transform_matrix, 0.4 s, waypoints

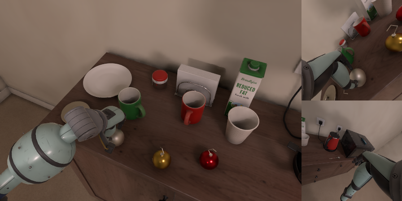R 454 6 1259, 0 0 -100, 100 0 0, 96, tips 15 -12 123, 21 106 124, 4 106 125, -13 107 122. L 311 594 923, -10 14 -99, -78 -63 0, 21, tips 15 -21 124, 16 -71 125, 6 -43 73, -10 -40 65. Camera 302 171 1561, 19 61 -77, 95 -33 -2
right matrix: 0.001 1.000 0.000 0.454 1.000 -0.001 -0.003 0.006 -0.003 0.000 -1.000 1.259; gripper: 0.096; thumb: 0.015 -0.012 0.123; index: 0.021 0.106 0.124; middle: 0.004 0.106 0.125; ring: -0.013 0.107 0.122
left matrix: 0.620 -0.778 -0.105 0.311 -0.766 -0.629 0.135 0.594 -0.171 -0.004 -0.985 0.923; gripper: 0.021; thumb: 0.015 -0.021 0.124; index: 0.016 -0.071 0.125; middle: 0.006 -0.043 0.073; ring: -0.010 -0.040 0.065

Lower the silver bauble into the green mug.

left matrix: 0.444 -0.876 -0.188 0.313 -0.804 -0.482 0.347 0.592 -0.395 -0.002 -0.919 0.916; gripper: 0.006; thumb: 0.016 -0.027 0.123; index: 0.016 -0.066 0.124
